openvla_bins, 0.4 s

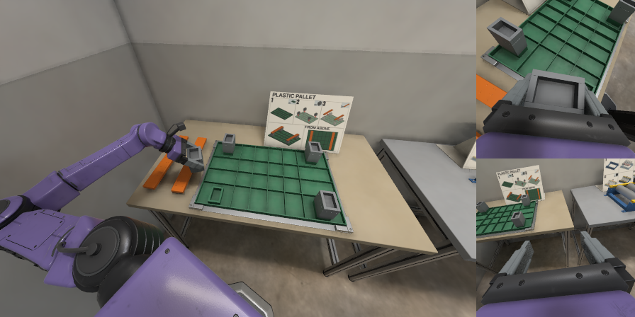R 532 356 163, 17 -38 91, 99 8 -15, 94. L -165 -2 665, 68 37 63, 24 70 -67, 84. Base. Head 34 46. Camera 622, 0 -70 -72

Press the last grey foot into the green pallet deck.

128 128 128 128 128 128 255 172 172 96 129 164 165 201 128 128 128 128 128
